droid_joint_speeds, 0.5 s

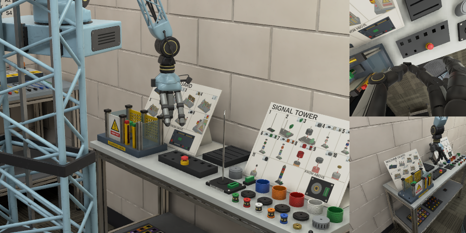R joints -17 67 -20 101 54 22 93, 684 12 197, -1 -1 -100, -71 -70 1, 1, tips 0 -12 176, 30 96 176, 0 13 179, -30 108 170. Torso joints 851. Camera -1179 -1018 802, 85 45 -28, 47 -88 0

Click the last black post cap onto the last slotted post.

[-0.32, -0.11, 0.01, 0.00, -0.24, 0.05, -0.13, 1.00, 0.000, 0.000, 0.000, 0.000, 0.000, 0.000, 0.000, 0.000, 0.000, 0.000, 0.000, 0.000, 0.000]
